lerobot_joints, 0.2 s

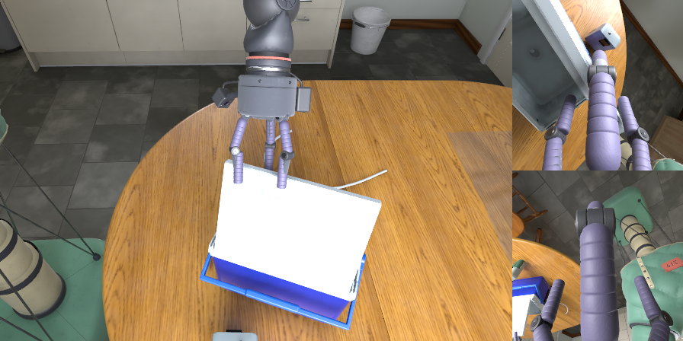R joints -33 29 21 81 -19 63 44, 488 82 1234, 0 0 -100, 0 -100 0, 102. L joints 85 21 21 73 43 55 -44, 224 746 1096, 58 -6 -81, 76 -32 57, 61. Torso joints 405. Camera 578 699 1515, -66 7 -75, 7 100 3
{"right_j1.pos": -33.4, "right_j2.pos": 28.5, "right_j3.pos": 20.9, "right_j4.pos": 80.5, "right_j5.pos": -18.7, "right_j6.pos": 62.7, "right_j7.pos": 43.9, "right_grip.pos": 100, "left_j1.pos": 84.8, "left_j2.pos": 20.8, "left_j3.pos": 20.9, "left_j4.pos": 73.1, "left_j5.pos": 43.4, "left_j6.pos": 54.7, "left_j7.pos": -43.5, "left_grip.pos": 60, "t1.pos": 405.0}

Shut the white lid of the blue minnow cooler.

{"right_j1.pos": -33.4, "right_j2.pos": 28.5, "right_j3.pos": 20.9, "right_j4.pos": 80.5, "right_j5.pos": -18.7, "right_j6.pos": 62.7, "right_j7.pos": 43.9, "right_grip.pos": 100, "left_j1.pos": 91.2, "left_j2.pos": 28.9, "left_j3.pos": 19.9, "left_j4.pos": 66.0, "left_j5.pos": 48.7, "left_j6.pos": 63.9, "left_j7.pos": -50.0, "left_grip.pos": 60, "t1.pos": 405.0}
